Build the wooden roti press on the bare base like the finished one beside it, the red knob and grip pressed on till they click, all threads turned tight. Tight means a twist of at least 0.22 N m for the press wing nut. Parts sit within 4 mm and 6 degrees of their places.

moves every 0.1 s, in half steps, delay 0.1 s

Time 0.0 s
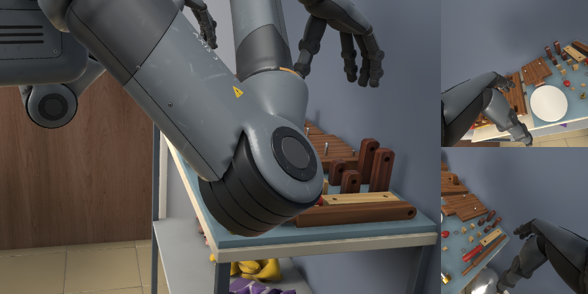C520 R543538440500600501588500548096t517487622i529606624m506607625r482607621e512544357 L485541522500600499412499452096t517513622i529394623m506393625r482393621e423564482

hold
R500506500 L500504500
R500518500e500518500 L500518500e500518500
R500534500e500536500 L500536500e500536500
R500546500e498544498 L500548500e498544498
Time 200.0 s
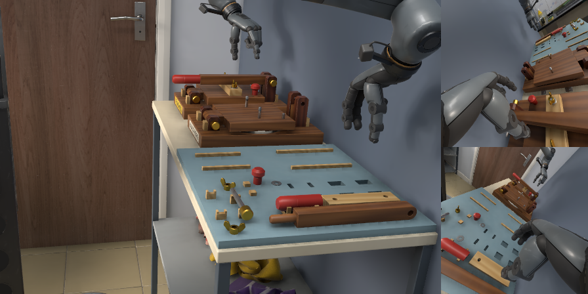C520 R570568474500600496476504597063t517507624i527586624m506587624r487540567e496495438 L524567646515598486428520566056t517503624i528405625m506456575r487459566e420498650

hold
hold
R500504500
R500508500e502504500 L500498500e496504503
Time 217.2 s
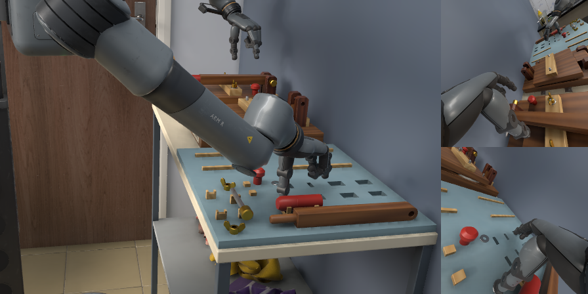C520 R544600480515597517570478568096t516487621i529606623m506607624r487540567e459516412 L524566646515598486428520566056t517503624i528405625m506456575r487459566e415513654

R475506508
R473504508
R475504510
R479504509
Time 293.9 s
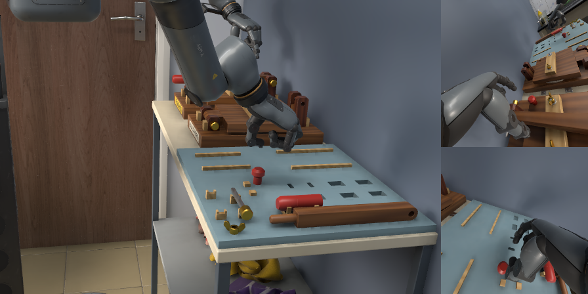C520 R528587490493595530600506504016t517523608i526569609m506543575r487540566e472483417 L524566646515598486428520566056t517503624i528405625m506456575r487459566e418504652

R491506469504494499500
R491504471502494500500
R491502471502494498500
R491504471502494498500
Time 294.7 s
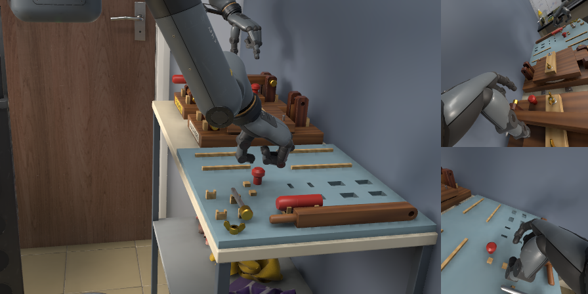C520 R523590477490594531599505516016t517523608i526569609m506543575r487540566e466477415 L524567646515598486428520566056t517503624i528405625m506456575r487459566e417504652

R480506438493488493500
R475510423485484494500
R467516406476480492500
R466516402474480490500
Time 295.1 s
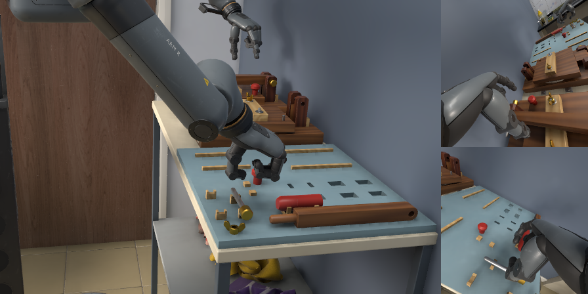C520 R518592461492597521597502526016t517523608i526569609m506543575r487540566e446486409 L524566646515598486428520566056t517503624i528405625m506456575r487459566e418504652

R467514410476480490500e407538503
R474512429479484493500e432532507
R482510448485488494500e455522507
R491506471491492497500e474510504
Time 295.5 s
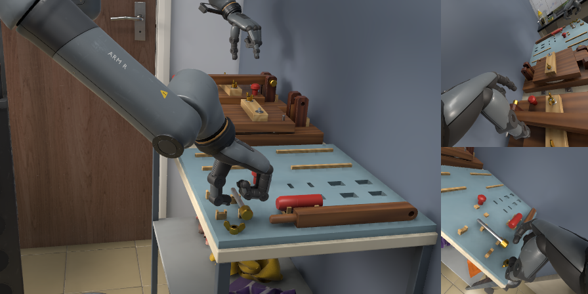C520 R512594442498600504592501538016t517523608i526569609m506543575r487540566e426494409 L524566646515598486428520566056t517503624i528405625m506456575r487459566e418504652

hold
R500500498
R500500500
hold
hold
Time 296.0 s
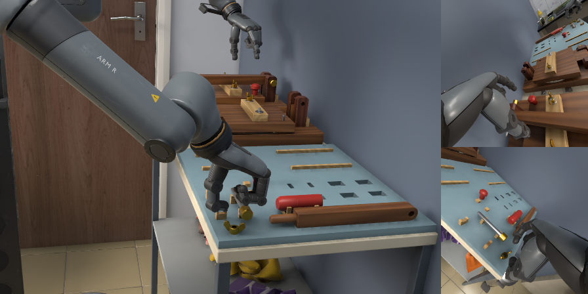C520 R511595440498600501591501541016t517523608i526569609m506543575r487540566e423496410 L524567646515598486428520566056t517503624i528405625m506456575r487459566e418504652

hold
R502512500
R502526500498502498500
R502538500
R500542500
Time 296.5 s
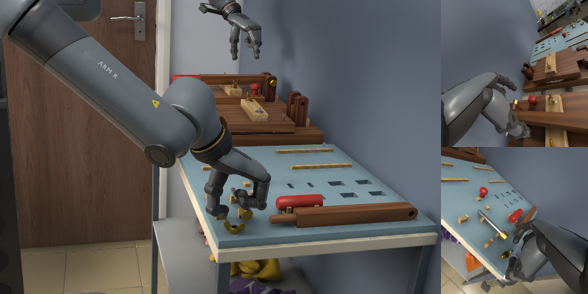C520 R511598439499600501592501540016t517523608i526569609m506543575r487540566e424498410 L524567646515598486428520566056t517503624i528405625m506456575r487459566e418504652

R500536500
R500528500t500502500i500498500
R500520502t500504500i500495500
R500514500t500504500
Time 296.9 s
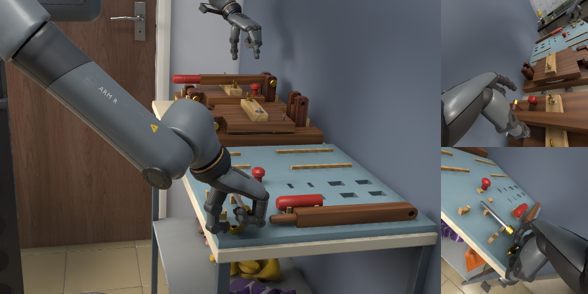C520 R512605439499600500592501540016t517524608i526569609m506543575r487540566e425505411 L524566646515598486428520566056t517503624i528405625m506456575r487459566e418504652

R500506500t500503500i500495500
Rt500502500i500496500
Rt500502500i500496500
Rt500503500i500496500
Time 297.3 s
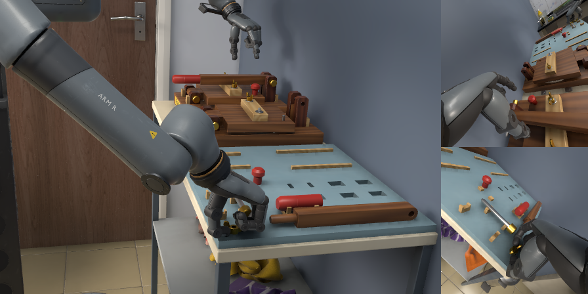C520 R512607440499600500592501540009t517527607i525563608m506543575r487540566e425506411 L524566646515598486428520566056t517503624i528405625m506456575r487459566e418504652

Ri500496501
Rt500503501i500496501
Rt500501501i500498501
Rt500501499i500499499
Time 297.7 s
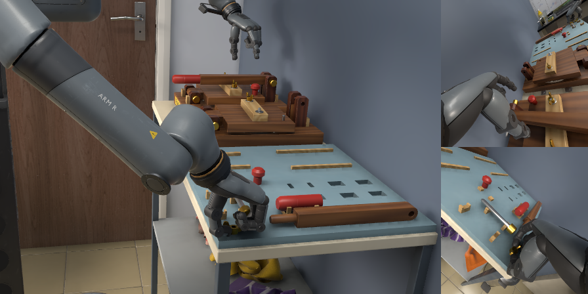C520 R512607440499600500592501540005t517530607i525559609m506543575r487540566e425506411 L524567646515598486428520566056t517503624i528405625m506456575r487459566e418504652

Rt501503498i500497497m500500497r500500498
Rt501505498i500495497r500500497
Ri500496498m500500497
Rt501505499i500495498m500500497r500500497
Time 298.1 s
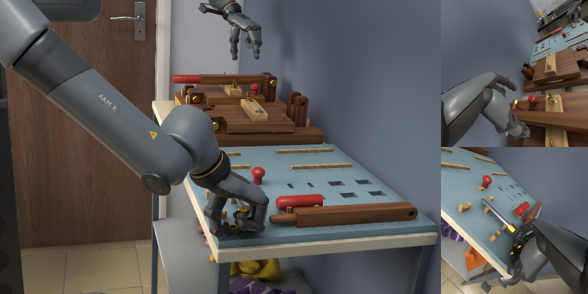C520 R512607440499600500592501540004t517531606i525558608m506544573r487540565e425506411 L524567646515598486428520566056t517503624i528405625m506456575r487459566e418504652

R500498500m500500497r500500497
R500480500t501505499m500500497
R503458504i500496499m500500497r500500497
R505438521500494498500t501502500i500497500m500500497e510444488
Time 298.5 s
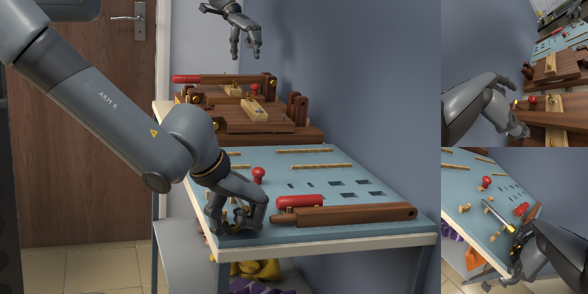C520 R512606439499600500592501540003t517531607i525558608m506544569r487540561e425504411 L524567646515598486428520566056t517503624i528405625m506456575r487459566e418504652

R507430545500488500500i500498500r500501498e522438488
R511446581500478500500m500501499r500502499e551444490
R516466613500468500500i500497498e584456494
R520478626502464500500t500502499
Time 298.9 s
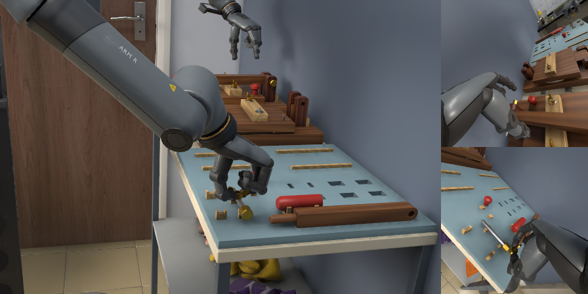C520 R513593449499600500588500548004t517531607i525558609m506544566r487541559e431492408 L524566646515598486428520566056t517503624i528405625m506456575r487459566e418504652

R520484626502464500500r500500501
R519486620502466500500t500503499
R517486615500468500500t501504498i500496498e593498521
R515484615502468500500t501505498m500500499r500500499e555550517 Le500500500
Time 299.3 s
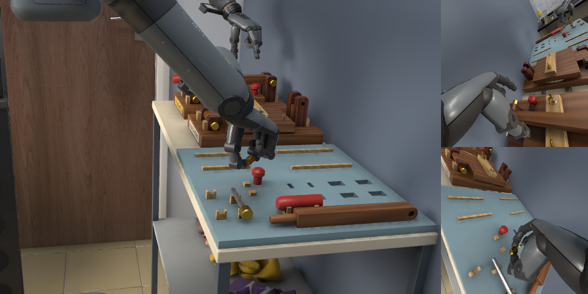C520 R517589476499600501572500569004t517530607i525558609m506545566r487542559e455485410 L524567646515598486428520566056t517503624i528405625m506456575r487459566e418504652

R516484621502466500500m500500498r500501498e533596515
R517486629502464502500t501506498i499495497e538612524
R519484631502464500500m500500498r500501498
R519484631502464500500i499494497
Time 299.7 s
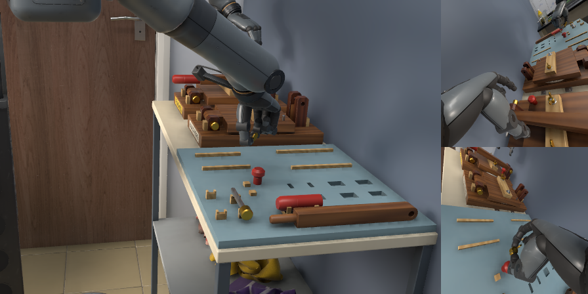C520 R520587502499600501552500585003t517531607i525558608m506545565r486543558e466501415 L524566646515598486428520566056t517503624i528405625m506456575r487459566e418504652

R519482631502464500500
R517482631502464500500
R517482629502464500500
R516482627502464500500
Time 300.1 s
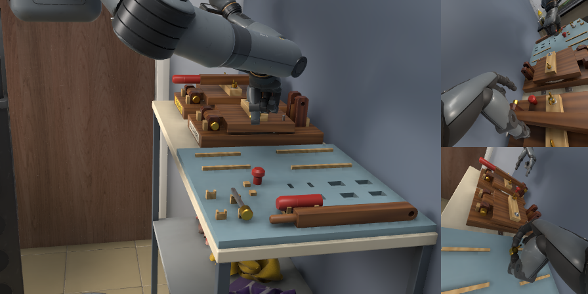C520 R525584530499600501527499596003t516531607i525557608m506545564r486543557e481520430 L524567646515598486428520566056t517503624i528405625m506456575r487459566e418504652

R518482627502464500500
R518488621502466498500
R514494611504470497500
R509510578502478500500
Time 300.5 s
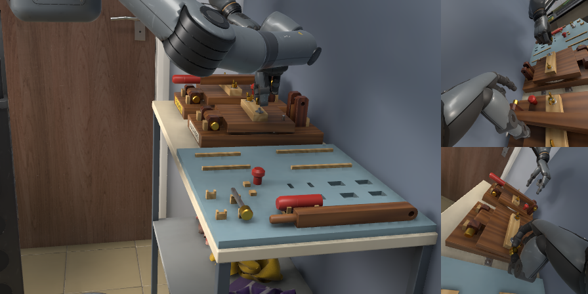C520 R529581557498600502500498600003t516531607i525557608m506545564r486543557e495529454 L524567646515598486428520566056t517503624i528405625m506456575r487459566e418504652

R504528536502490500500
R501528508
R500514500502500498500
Rt502504499i500496498
